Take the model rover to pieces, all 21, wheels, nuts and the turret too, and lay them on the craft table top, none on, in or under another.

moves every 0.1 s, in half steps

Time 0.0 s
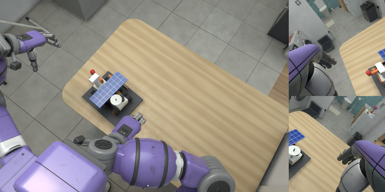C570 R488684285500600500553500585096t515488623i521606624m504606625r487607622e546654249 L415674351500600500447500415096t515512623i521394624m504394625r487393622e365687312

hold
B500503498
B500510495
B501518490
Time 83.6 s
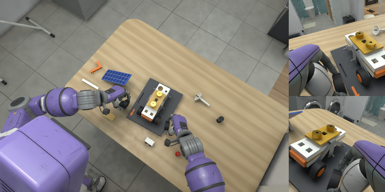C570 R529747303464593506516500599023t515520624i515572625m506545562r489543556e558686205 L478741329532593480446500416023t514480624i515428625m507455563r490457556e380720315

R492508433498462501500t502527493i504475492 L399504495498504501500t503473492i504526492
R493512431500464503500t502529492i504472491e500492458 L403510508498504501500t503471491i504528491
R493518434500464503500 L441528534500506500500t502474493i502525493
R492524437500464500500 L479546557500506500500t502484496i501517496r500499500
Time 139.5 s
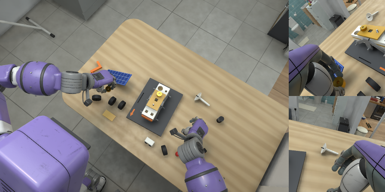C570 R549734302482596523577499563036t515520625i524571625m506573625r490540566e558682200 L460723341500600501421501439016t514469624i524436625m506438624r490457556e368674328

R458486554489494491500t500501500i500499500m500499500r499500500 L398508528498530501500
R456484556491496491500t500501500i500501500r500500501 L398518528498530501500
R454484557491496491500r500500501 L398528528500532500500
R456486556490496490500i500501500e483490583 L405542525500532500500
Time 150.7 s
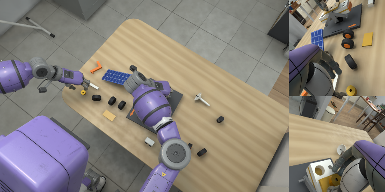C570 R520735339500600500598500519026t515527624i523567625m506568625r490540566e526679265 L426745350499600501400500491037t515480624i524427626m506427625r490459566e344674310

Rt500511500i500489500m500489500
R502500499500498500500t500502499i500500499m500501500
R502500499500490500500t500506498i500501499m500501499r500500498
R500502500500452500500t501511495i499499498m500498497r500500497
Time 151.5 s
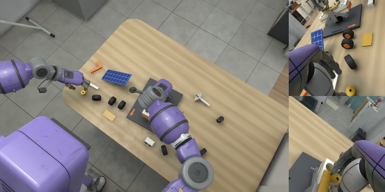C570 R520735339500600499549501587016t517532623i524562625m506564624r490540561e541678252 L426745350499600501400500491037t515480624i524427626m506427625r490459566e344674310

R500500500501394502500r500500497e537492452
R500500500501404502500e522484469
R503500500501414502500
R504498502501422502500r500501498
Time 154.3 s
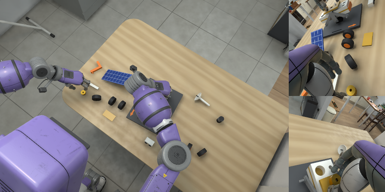C570 R520735339499600500598501520020t515528625i524564626m507563626r490540566e526683264 L426745350499600501400500491037t515480624i524427626m506427625r490459566e344674310

R502500499499498498500t500506500i499493500
Rt500505498i499498499m499498498
R500502500498496501500t501510497i499497499m499495497r500500498
R499502498500468500500t501516495i499495498m499493496r500500497
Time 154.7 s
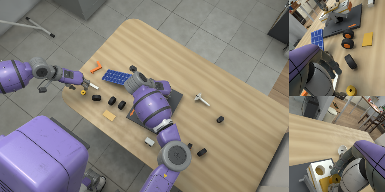C570 R520735339500600500597500524017t515530625i524561625m506562626r490540565e526683264 L426745350499600501400500491037t515480624i524427626m506427625r490459566e344674310

R500500500500426500500t500511497i499496499m500494498e560490453
R502500499500400500500t500511497r500500497
R503500498500388500500t499513496i499495498m500494497r500500497
R502500499501390502500t499514496m500493497e559492434
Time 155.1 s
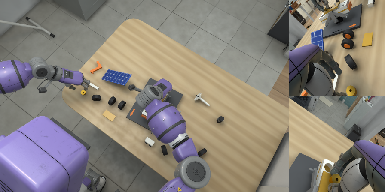C570 R520735339500600500564500577016t516530624i523561625m506562626r490540561e539682253 L426745350500600501400500491037t515480624i524427626m506427625r490459566e344674310

R502500499500392503500t499515496i500494498m500492497r500500497
R502500499501400502500e530486462
R503500500501410502500r500501497
R503500500501418502500
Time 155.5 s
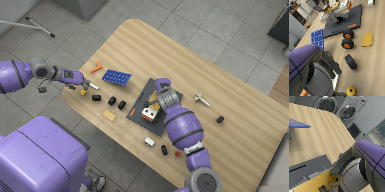C570 R520735339500600499495501600016t516531625i524560625m507562626r490541558e546680245 L426745350500600502400500491037t515480624i524427626m506427625r490459566e344674310

R504500502501420502500
R504500502501420502500r500501499
R501500502500416500500
R500500503500414500500
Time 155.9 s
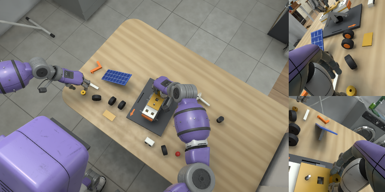C570 R520735339501600499434501575016t516531625i524560625m507563626r490542556e542684249 L426745350499600501400500491037t515480624i524427626m506427625r490459566e344674310

R500500503501416502500
R498500501501430502500t499508498i499497499m500495498
R498500501501466502500t500501500i500499500m500499500
R498500501500508500500t500499500i500501500m500501500
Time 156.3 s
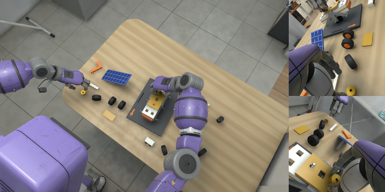C570 R520735339500600500411499545018t516529625i524560625m507563626r490542556e532684259 L426745350499600501400500491037t515480624i524427626m506427625r490459566e344674310

R500500500499552498500t500499500i500502500m500502500e551500451
R502500499499580498500t499499500i500503500m500503500
R500500497500586500500t500498500i500503500m500503500
R500498500501584502500t499493499i500509500m500507499r500499503
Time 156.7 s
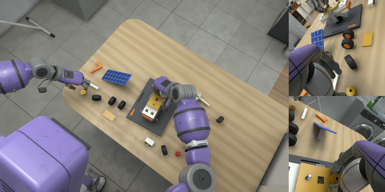C570 R520735339501600499448501585023t516527625i525564625m507567626r490542556e543683248 L426745350500600501400500491037t515480624i524427626m506427625r490459566e344674310

R498498501502584503500i500510500m499507499r500499505
R498500501501584502500i499507500m500505500r500498506
R497500500500582500500i499502500m500501500r500499506
R498498501500588500500
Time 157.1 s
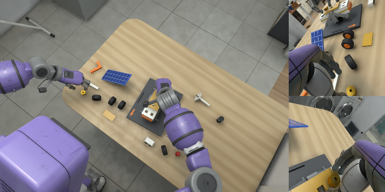C570 R520735339500600499499501600036t515522624i524573625m507573626r490540563e546679245 L426745350499600501400500491037t515480624i524427626m506427625r490459566e344674310

R501500502500596500500r500500503
R501500502500604500500
R498500501500610500500e449502560
R500500503499612498500
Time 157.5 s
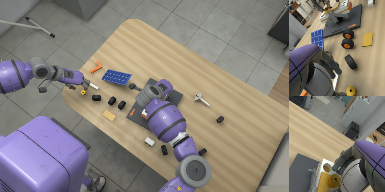C570 R520735339499600500574501568036t515521624i523572625m507572625r490540566e539679253 L426745350499600501400500491037t515480624i524427626m506427625r490459566e344674310

R501500502499612498500
R499502498499598498500e425508563
R498500497499552498500
hold
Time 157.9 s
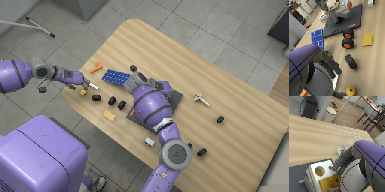C570 R520735339500600501598500519036t515521624i523572625m507572625r490540566e526681265 L426745350499600501400500491037t515480624i524427626m506427625r490459566e344674310

R499500498497502500500
hold
hold
hold
Rt500501500i500499500m500498500
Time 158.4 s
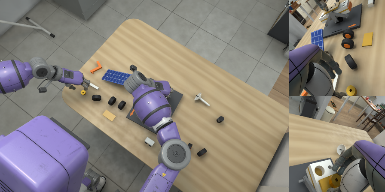C570 R520735339500600500598500519036t515521624i523572625m507572625r490540566e526681265 L426745350499600501400500491037t515480624i524427626m506427625r490459566e344674310

R502500499500498500500t500506500i500493500m500493500
R500500500500496500500t500511500i500488500m500488500
Rt500511500i500488500m500489500
R500500500500498500500t500509500i500495500m500494500
